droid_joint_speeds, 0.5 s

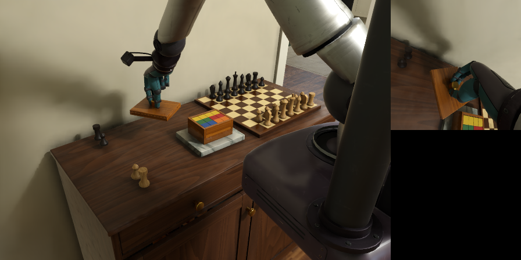R joints -41 41 -27 101 11 6 17, 608 163 131, 0 0 -100, 100 -4 0, 15, tips 15 29 124, 24 60 125, 6 60 125, -10 42 56, -22 41 51. Torso joints 680. Base. Camera -211 449 537, 77 -39 -51, -46 -89 -1

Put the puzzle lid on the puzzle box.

[1.25, -0.16, 1.17, 0.22, -0.45, -0.17, -0.69, 1.00, 0.000, 0.000, 0.000, 0.000, 0.000, 0.000, 0.000, 0.000, 0.000, 0.000, 0.000, 0.000, 0.000, 0.000, 0.000, 0.000, 0.000, 0.000, 0.000]
